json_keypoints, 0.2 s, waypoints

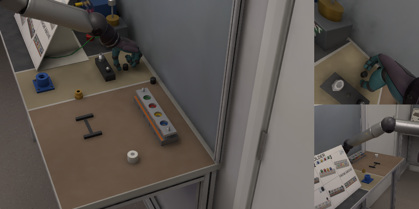R 721 318 19, 0 0 -100, 96 27 0, 39, tips 15 20 124, 23 74 125, 6 74 125, -10 40 66, -21 40 59. Base. Camera 391 -1077 1021, 24 73 -64, 95 -30 1
{"arm": {"points": [721.1, 317.6, 138.7, 692.5, 310.0, 18.7, 749.0, 325.8, 18.6], "thumb": [15.0, 20.1, 124.2], "index": [23.4, 73.7, 125.1], "middle": [6.4, 74.0, 125.1], "ring": [-9.7, 40.4, 65.8], "little": [-21.0, 39.6, 59.3]}, "base": [0.0, 0.0, 0.000]}

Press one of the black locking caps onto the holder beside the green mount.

{"arm": {"points": [720.9, 317.5, 137.6, 692.3, 310.0, 17.6, 749.1, 325.9, 17.5], "thumb": [15.1, 19.3, 124.4], "index": [23.4, 73.8, 125.0], "middle": [6.4, 74.1, 125.1], "ring": [-9.8, 40.3, 65.4], "little": [-20.7, 39.6, 59.3]}, "base": [-0.1, -0.1, 0.000]}
